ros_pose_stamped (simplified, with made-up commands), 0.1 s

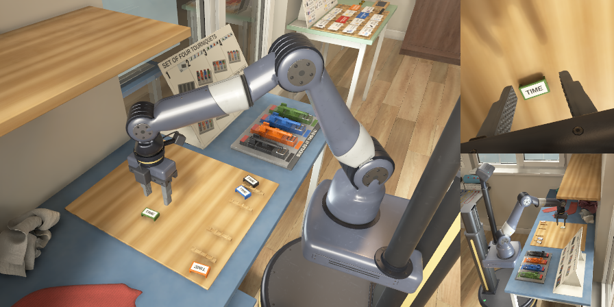R 534 264 68, 0 0 -100, -99 14 0, 53. Base. Camera 138 769 698, 28 -73 -63, -93 -37 0
pose: {position: {x: 0.5338, y: 0.2640, z: 0.0675}, orientation: {x: 0.654, y: -0.756, z: 0.001, w: 0.001}}
gripper: {position: 0.0533}
base: {forward: 0.0000, left: 0.0000, turn_left: 0.000}

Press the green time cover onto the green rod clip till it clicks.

pose: {position: {x: 0.5467, y: 0.2850, z: 0.0583}, orientation: {x: 0.679, y: -0.734, z: 0.000, w: -0.001}}
base: {forward: 0.0000, left: -0.0001, turn_left: 0.000}
